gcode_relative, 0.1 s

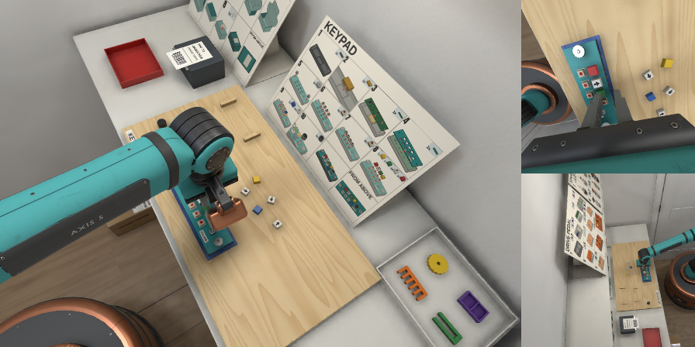R 648 108 87, 1 0 -100, 100 -7 1, 22. Camera 549 -165 721, 31 37 -87, 84 -54 7

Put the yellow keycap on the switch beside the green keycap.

G91 G1 X20.5 Y2.1 Z-0.8 A0.0 B-0.1 C-2.7 S27.8
